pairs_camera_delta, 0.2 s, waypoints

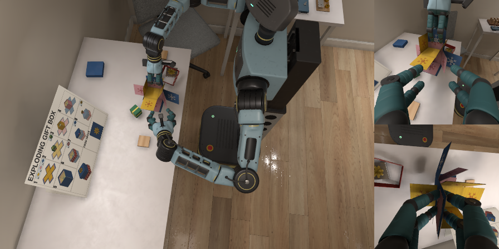R -145 -200 1292, -5 59 80, -9 80 -60, 0, tips 18 1 128, 19 12 128, -19 7 130, -19 -4 129. L -113 -39 1204, -17 -60 78, 98 -16 9, 50, tips 19 33 131, 19 -33 131, -19 -33 131, -19 33 131. Base. Camera 2118, 2 -37 -93

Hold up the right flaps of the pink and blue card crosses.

R: position x=+0 y=+0 z=+0 thumb thumb_x=+0 thumb_y=+7 thumb_z=-4 index index_x=+0 index_y=-11 index_z=-5 middle middle_x=+0 middle_y=-15 middle_z=-8 ring ring_x=+0 ring_y=+14 ring_z=-8 | L: position x=+0 y=+0 z=+0 grip=+1 thumb thumb_x=+0 thumb_y=+0 thumb_z=+0 index index_x=+0 index_y=+0 index_z=+0 middle middle_x=+0 middle_y=-1 middle_z=+0 ring ring_x=+0 ring_y=+0 ring_z=+0 | base forward=+0 left=+0 turn_left=+0.0
